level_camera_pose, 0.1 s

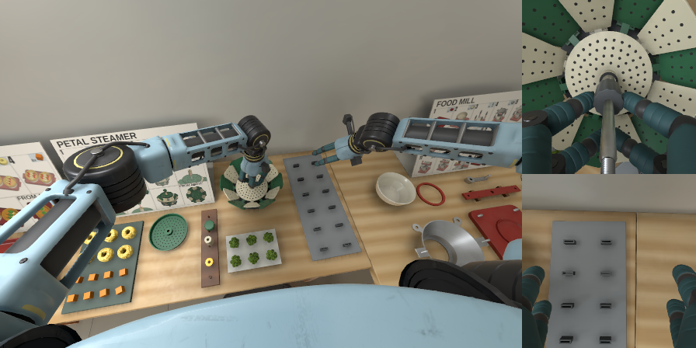R 247 531 414, -8 91 42, 98 0 19, 112, tips 18 -66 131, 19 65 131, -19 65 132, -19 -65 131. L -20 588 356, 0 100 0, 65 0 76, 19, tips 19 17 130, 19 -18 131, -19 -5 127, -19 6 127. Base. Head -9 57. Camera 705, 0 84 54, 100 0 0
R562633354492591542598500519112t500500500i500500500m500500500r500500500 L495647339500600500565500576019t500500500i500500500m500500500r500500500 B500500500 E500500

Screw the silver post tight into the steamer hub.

Ri500501500 L494647338501600500580500560004t500484493i500525489m500514493r500486493
